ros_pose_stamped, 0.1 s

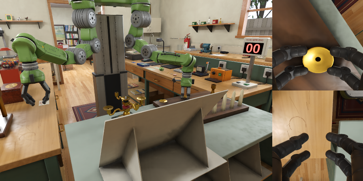R 372 -508 1030, 0 0 -100, 0 100 0, 29, tips 18 -23 147, 18 22 147, -18 22 147, -18 -22 147. L 434 334 894, 0 0 -100, -75 66 0, 34, tips 18 26 130, 18 -24 130, -18 -23 129, -18 24 130. Base. Camera 1216 -419 1321, -84 42 -33, 45 89 -2
right_pose: {position: {x: 0.3718, y: -0.5079, z: 1.0302}, orientation: {x: 0.000, y: -1.000, z: 0.000, w: 0.001}}
right_gripper: {position: 0.0292}
right_thumb: {thumb_x: 0.0184, thumb_y: -0.0228, thumb_z: 0.1467}
right_index: {index_x: 0.0184, index_y: 0.0225, index_z: 0.1466}
right_middle: {middle_x: -0.0184, middle_y: 0.0225, middle_z: 0.1466}
right_ring: {ring_x: -0.0184, ring_y: -0.0224, ring_z: 0.1466}
left_pose: {position: {x: 0.4345, y: 0.3340, z: 0.8938}, orientation: {x: 0.410, y: -0.912, z: -0.001, w: 0.002}}
left_gripper: {position: 0.0335}
left_thumb: {thumb_x: 0.0181, thumb_y: 0.0259, thumb_z: 0.1301}
left_index: {index_x: 0.0184, index_y: -0.0236, index_z: 0.1295}
left_middle: {middle_x: -0.0184, middle_y: -0.0230, middle_z: 0.1295}
left_ring: {ring_x: -0.0184, ring_y: 0.0240, ring_z: 0.1298}
base: {forward: 0.0000, left: 0.0000, turn_left: 0.000}

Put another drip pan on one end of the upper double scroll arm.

right_pose: {position: {x: 0.3715, y: -0.5079, z: 1.0303}, orientation: {x: 0.000, y: -1.000, z: 0.000, w: 0.001}}
right_gripper: {position: 0.0296}
right_thumb: {thumb_x: 0.0184, thumb_y: -0.0232, thumb_z: 0.1461}
right_index: {index_x: 0.0184, index_y: 0.0226, index_z: 0.1466}
right_middle: {middle_x: -0.0184, middle_y: 0.0226, middle_z: 0.1466}
right_ring: {ring_x: -0.0184, ring_y: -0.0226, ring_z: 0.1466}
left_pose: {position: {x: 0.4344, y: 0.3346, z: 0.9072}, orientation: {x: 0.410, y: -0.912, z: -0.001, w: 0.001}}
left_gripper: {position: 0.0185}
left_thumb: {thumb_x: 0.0181, thumb_y: 0.0200, thumb_z: 0.1278}
left_index: {index_x: 0.0184, index_y: -0.0135, index_z: 0.1254}
left_middle: {middle_x: -0.0184, middle_y: -0.0132, middle_z: 0.1254}
left_ring: {ring_x: -0.0184, ring_y: 0.0119, ring_z: 0.1252}
base: {forward: 0.0001, left: 0.0000, turn_left: 0.000}
